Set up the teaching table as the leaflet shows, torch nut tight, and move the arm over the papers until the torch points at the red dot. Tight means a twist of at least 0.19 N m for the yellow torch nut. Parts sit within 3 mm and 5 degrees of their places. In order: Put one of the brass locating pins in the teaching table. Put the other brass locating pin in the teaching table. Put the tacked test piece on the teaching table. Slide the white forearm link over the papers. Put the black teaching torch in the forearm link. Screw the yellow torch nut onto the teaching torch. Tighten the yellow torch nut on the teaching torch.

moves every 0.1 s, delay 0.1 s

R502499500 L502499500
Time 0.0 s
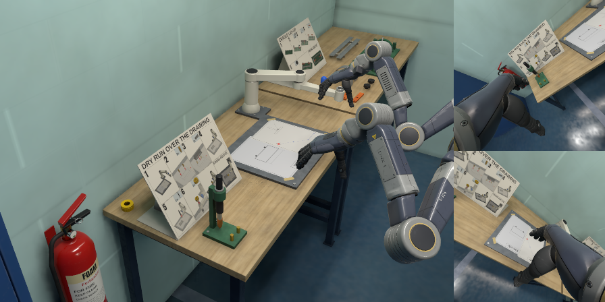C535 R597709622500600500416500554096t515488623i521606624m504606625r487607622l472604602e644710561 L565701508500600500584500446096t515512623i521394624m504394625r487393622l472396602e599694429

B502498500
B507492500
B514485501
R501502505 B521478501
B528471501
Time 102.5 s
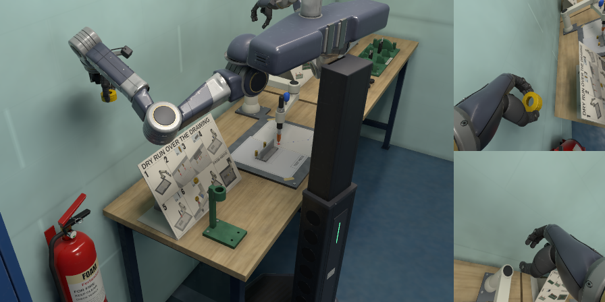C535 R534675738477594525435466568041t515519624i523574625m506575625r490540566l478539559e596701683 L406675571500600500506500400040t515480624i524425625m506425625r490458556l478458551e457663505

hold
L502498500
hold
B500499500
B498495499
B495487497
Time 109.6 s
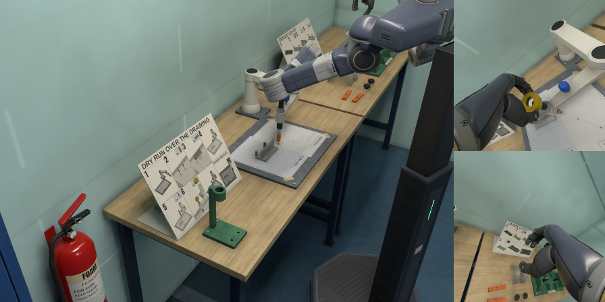C535 R651675774480594528444466576041t515519624i523574625m506575625r490540566l478539559e705701712 L556733686500600499585500448040t515481624i523426625m507425625r490457556l478458551e540685604

L500520499e503506499
L501524499e504507499
L500522498e504507498
L501516498
L500511498
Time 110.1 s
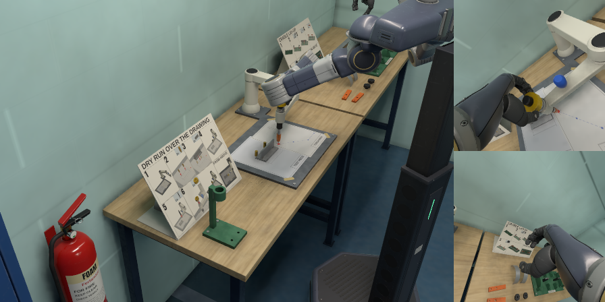C535 R651675774480594527444466576041t515519624i523574625m506575625r490540566l478539559e705701712 L556743686500600499585500447040t515481624i523426625m507425625r490457556l478458551e542689602

L500509498
L500508499
L500507499500501500500
L500504498500505500500
L500501498500510500500
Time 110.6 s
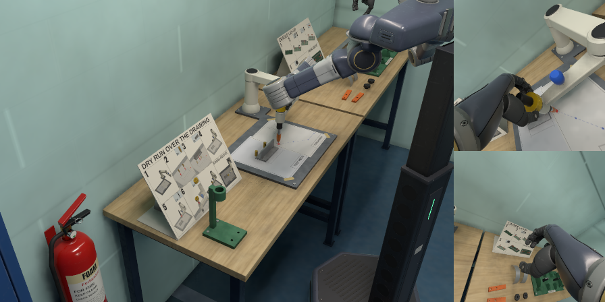C535 R651675774480594527444466576041t515519624i523574625m506575625r490540566l478539559e705701712 L556749687500600499584500446040t515481624i523426625m507425625r490457556l478458551e543691601

L500501498500519500500e491487487
R500499498 L500501498500528500500
L500501498500537500500e486472478
L500501498500543500500
L500501498500542499500e484454491
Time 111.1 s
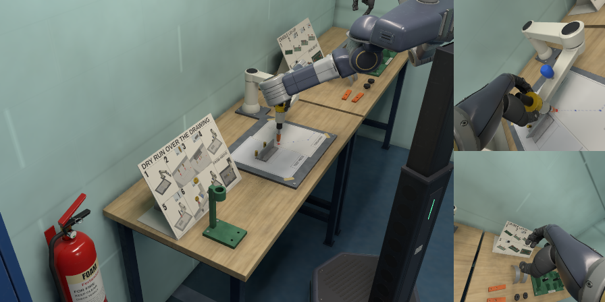C535 R651675774480594528444466576041t515519624i523574625m506575625r490540566l478539559e705701712 L556749686499600499556500417040t515481624i523426625m506425625r490457556l478458551e538683594

L500501499500537499500
L500501499501527500500
L500501499501518500500e495467514
L500500499500510499500
hold
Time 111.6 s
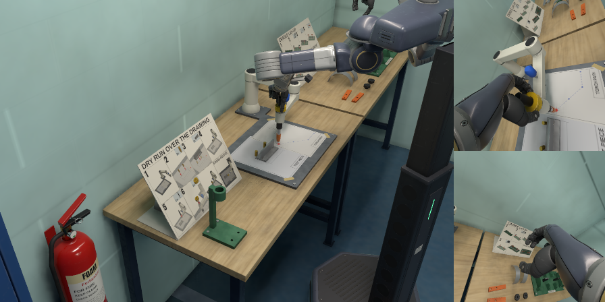C535 R651675774480594528444466576041t515519624i523574625m506575625r490540566l478539559e705701712 L556749686499600500500500400040t515481624i523426625m506425625r490457556l478458551e532661595

hold
L500500499501500500500
hold
hold
L501501499500499500500t500487497i499506499m500506498
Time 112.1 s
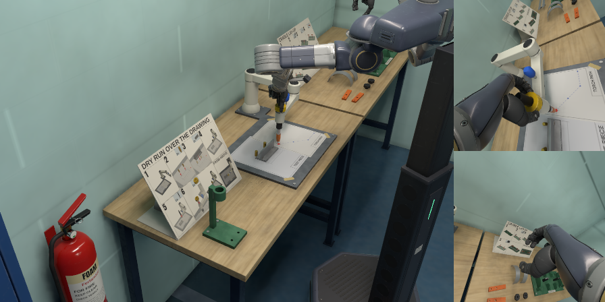C535 R651675774480594528444466576041t515519624i523574625m506575625r490540566l478539559e705701712 L556749686500600500497500400040t515481625i523426625m506425625r490457556l478458551e532658596

L501501499500496500500t500495500i500502500m500502500
L501501498500488500500t500501500i500499500m500499500
L501501498500480500500t501502500i500498500m500498500
L500500499500470500500t501503500i500496500m500497500
L500499499500462500500t501504500i500496500m500497500e514547501
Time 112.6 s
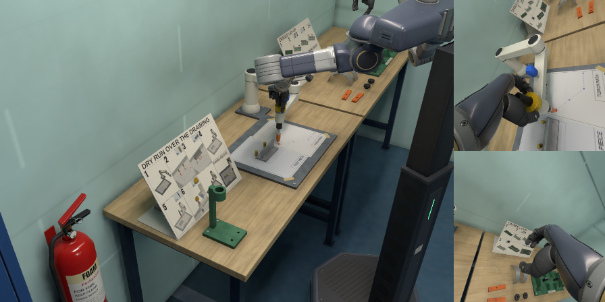C535 R651675774480594527444466576041t515519624i523574625m506575625r490540566l478539559e705701712 L556749686500600500514500401044t515482625i523424625m507423625r490457556l478458551e533668592

L499498499501457501500t500507500i500493500m500494500r500501502l500501501
L500498500501457501500t500505500i500496500m500496500r500502506l501502505e516536523
L501499500500463500500r500501504l500501504
L501500500500471500500r500501503l500501503
L501500499500483501500r500500502l500500502
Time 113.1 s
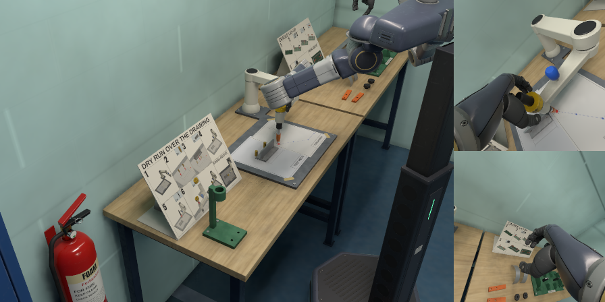C535 R651675774480594528444466576041t515519624i523574625m506575625r490540566l478539559e705701712 L556749686501600500577500436056t515489625i523417625m507417625r490459561l478460555e541689597

L500499499
Lr500500502l501500502
Lr500500502
Lt500496500i500504500m500504500r500501503l501501503
Lt500488500i500512500m500512500
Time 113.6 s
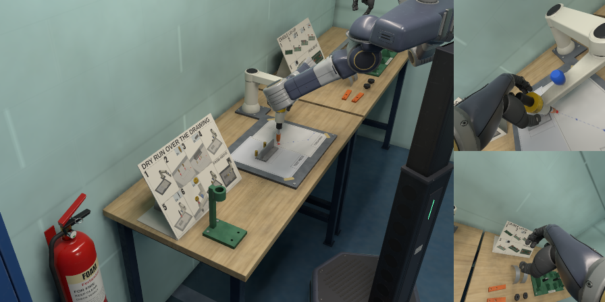C535 R651675774480594528444466576041t515519624i523574625m506575625r490540566l478539559e705701712 L556749686500600500585501448057t515489625i523417625m507417625r490459563l478460558e544692601

Lt500498500i500501500m500501500
Lt500493499i500503499m500503499r500500499l500499499
Lt500488498i500504499m500503499r500500497l501500497
Lt501482497i500509499m499508498l501500497
Lr500500497l501500497
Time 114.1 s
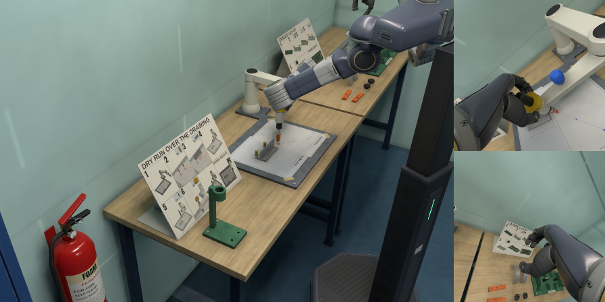C535 R651675774480594528444466576041t515519624i523574625m506575625r490540566l478539559e705701712 L556749686500600500585500448043t515482624i523424625m507424625r490460564l479461558e543692601

Lt501483497i499509499m500508498r500500497
L500500499500502500500l500500498
L500500499500510500500r500500497l500500498
L501500499500520500500l500499498e491486486
L501500499500532499500
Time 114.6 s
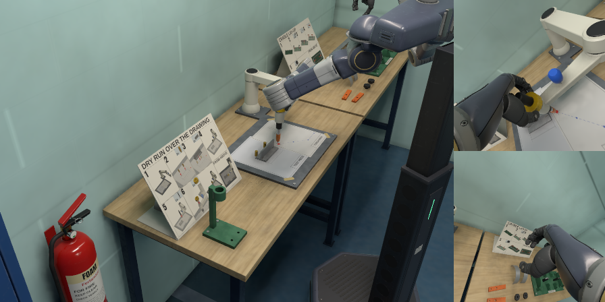C535 R651675774480594527444466576041t515519624i523574625m506575625r490540566l478539559e705701712 L556749687499600500576501435041t515481624i523426625m506425624r490460559l479461554e542689598

L501500499500541499500r500499498l500499498e484468477
L501500498500545500500
L502501498500546500500e482446497
L501500498500539499500r500499499l500499499
L500500499500527499500
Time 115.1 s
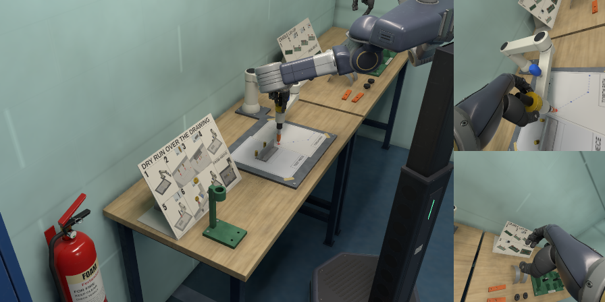C535 R650675774480594528444466576041t515519624i523574625m506575625r490540566l478539559e705701712 L556749686500600500514500401040t515481624i524425625m506425624r490459557l478460552e534672591

L500500499500520500500e496464518
L500500499500518500500m500507499r500499499l500499499e499478516
L499500499500517500500e500498504
L500500499500517500500
L501500499500521500500e504540484
